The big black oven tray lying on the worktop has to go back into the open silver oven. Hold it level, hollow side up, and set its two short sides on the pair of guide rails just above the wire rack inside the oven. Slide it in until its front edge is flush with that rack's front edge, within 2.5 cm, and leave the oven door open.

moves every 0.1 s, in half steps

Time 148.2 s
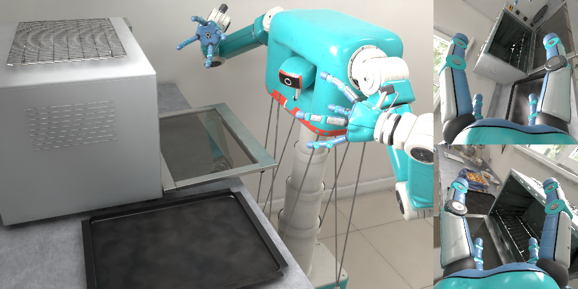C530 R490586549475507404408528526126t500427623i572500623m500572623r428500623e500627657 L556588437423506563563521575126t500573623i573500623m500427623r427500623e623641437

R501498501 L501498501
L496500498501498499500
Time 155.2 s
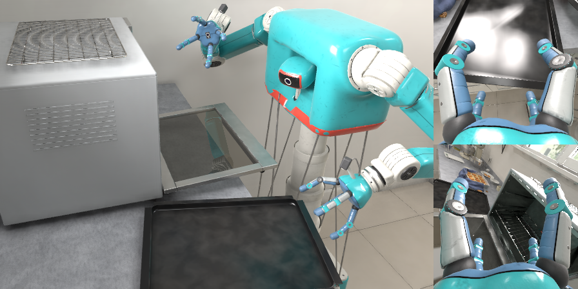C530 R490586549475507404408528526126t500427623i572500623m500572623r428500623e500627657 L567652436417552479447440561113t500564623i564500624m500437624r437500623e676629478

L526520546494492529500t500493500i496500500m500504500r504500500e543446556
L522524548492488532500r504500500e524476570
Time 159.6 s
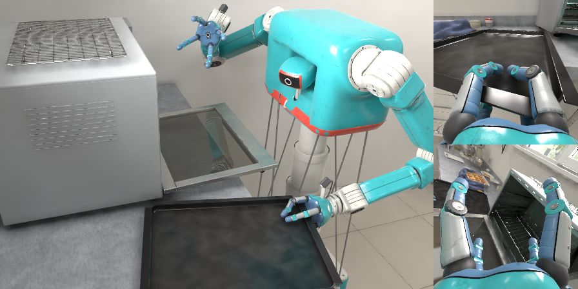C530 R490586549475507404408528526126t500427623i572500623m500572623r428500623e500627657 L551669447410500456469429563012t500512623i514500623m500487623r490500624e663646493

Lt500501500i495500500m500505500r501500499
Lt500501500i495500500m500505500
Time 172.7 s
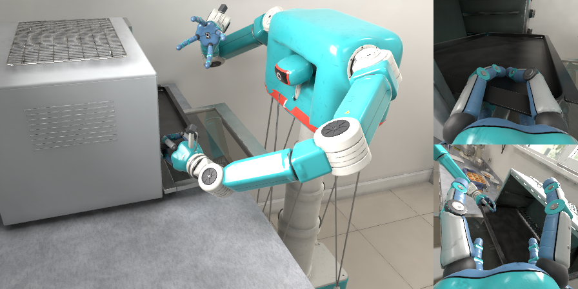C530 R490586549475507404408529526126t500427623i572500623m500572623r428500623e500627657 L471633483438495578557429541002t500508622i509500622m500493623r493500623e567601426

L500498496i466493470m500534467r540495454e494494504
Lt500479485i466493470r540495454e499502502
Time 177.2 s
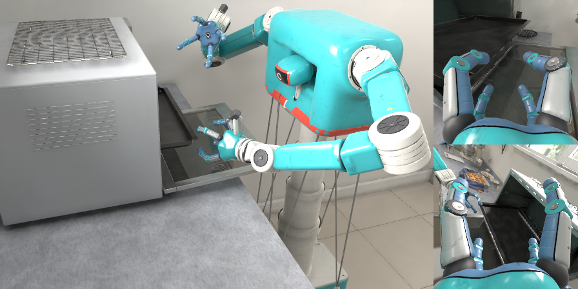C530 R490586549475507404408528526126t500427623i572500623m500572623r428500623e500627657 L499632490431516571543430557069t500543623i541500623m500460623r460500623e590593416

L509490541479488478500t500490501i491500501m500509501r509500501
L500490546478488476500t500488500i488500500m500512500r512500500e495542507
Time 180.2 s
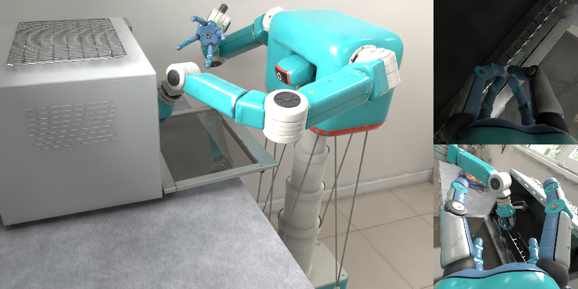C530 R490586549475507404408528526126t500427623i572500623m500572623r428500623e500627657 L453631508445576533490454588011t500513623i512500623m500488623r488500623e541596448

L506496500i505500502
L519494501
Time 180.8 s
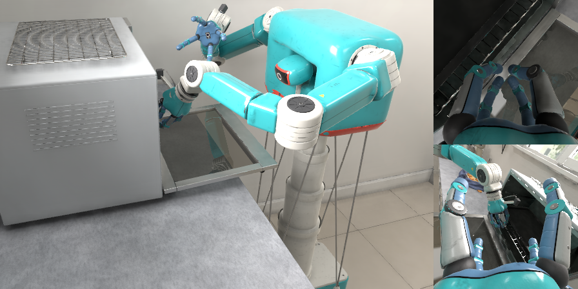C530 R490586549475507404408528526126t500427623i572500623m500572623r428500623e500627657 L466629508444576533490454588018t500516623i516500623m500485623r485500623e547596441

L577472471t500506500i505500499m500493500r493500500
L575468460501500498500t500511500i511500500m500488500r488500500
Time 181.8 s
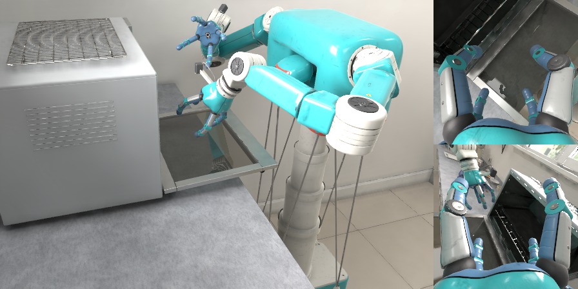C530 R490586549475507404408528526126t500427623i572500623m500572623r428500623e500627657 L491619493445577533490455588101t500558624i557500624m500444624r444500624e570587422

hold
Li506500499
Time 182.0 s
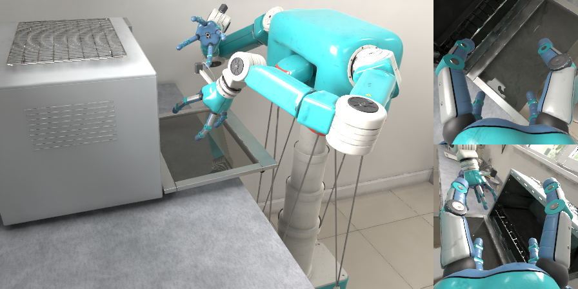C530 R490586549475507404408528526126t500427623i572500623m500572623r428500623e500627657 L491619493445577533490455588117t500566624i565500624m500435624r435500624e570587422

hold
hold
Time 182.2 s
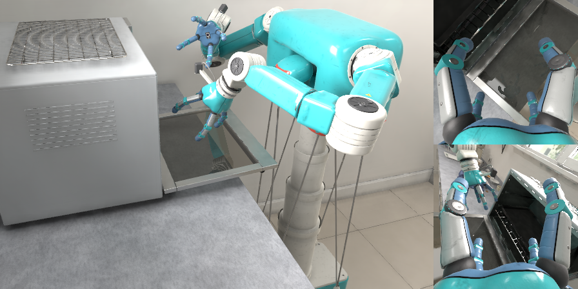C530 R490586549475507404408528526126t500427623i572500623m500572623r428500623e500627657 L491619493445577533490455588118t500566624i566500623m500434624r434500624e570587422

hold
hold
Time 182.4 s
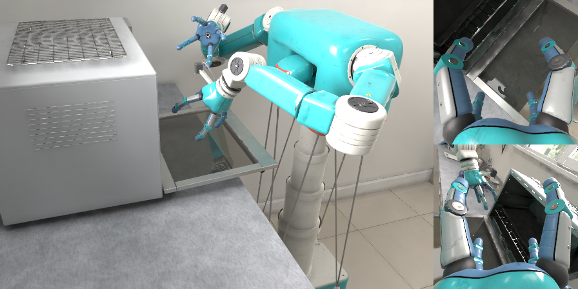C530 R490586549475507404408528526126t500427623i572500623m500572623r428500623e500627657 L491619493445577533490455588118t500566624i566500623m500434624r434500624e570587422

hold
hold
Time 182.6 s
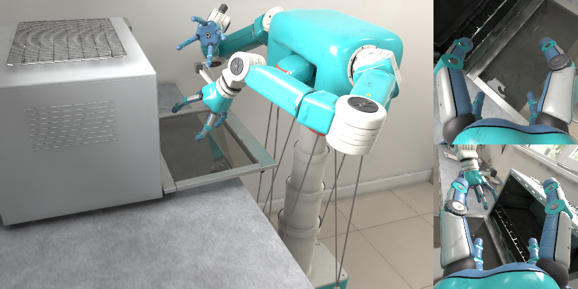C530 R490586549475507404408528526126t500427623i572500623m500572623r428500623e500627657 L491619493445577533490455588118t500566624i566500623m500434624r434500624e570587422

hold
hold
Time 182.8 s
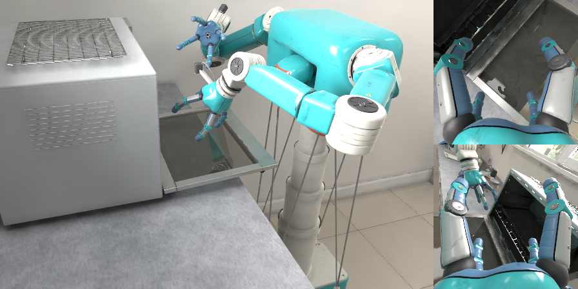C530 R490586549475507404408528526126t500427623i572500623m500572623r428500623e500627657 L491619493445577533490455588118t500566624i566500623m500434624r434500624e570587422

hold
hold
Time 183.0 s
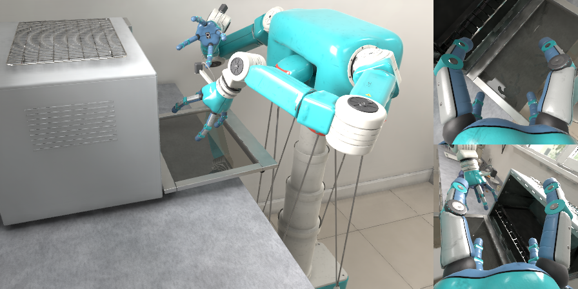C530 R490586549475507404408528526126t500427623i572500623m500572623r428500623e500627657 L491619493445577533490455588118t500566624i566500623m500434624r434500624e570587422

done
